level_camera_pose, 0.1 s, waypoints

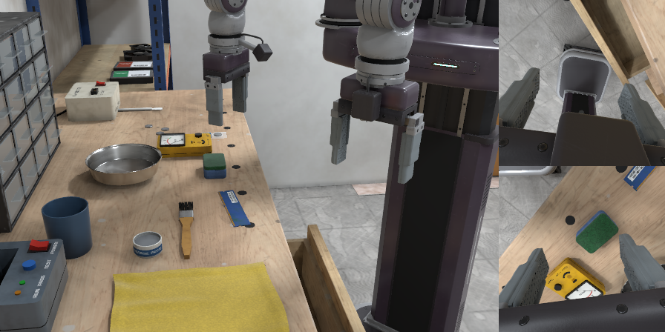R -42 335 998, 1 100 0, -48 1 -88, 82. L 176 310 694, 0 100 0, -79 0 62, 94. Camera 1343, 0 41 91, 100 0 0
R490584499501600500452501412082 L544577423500600500421500562094

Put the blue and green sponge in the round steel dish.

R487588499500600500424500435077 L544578423
